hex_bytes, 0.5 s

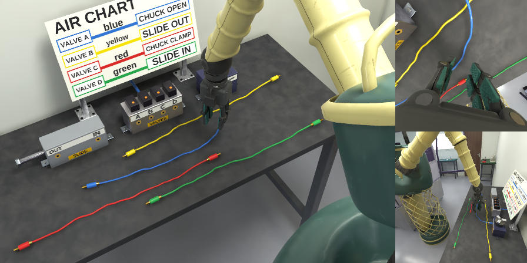R 37 1034 972, 0 100 0, 91 0 -42, 36. Base. Camera 1131, -1 75 66, 100 2 0

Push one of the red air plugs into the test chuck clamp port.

5CB86481780D80AC67ACF800800800
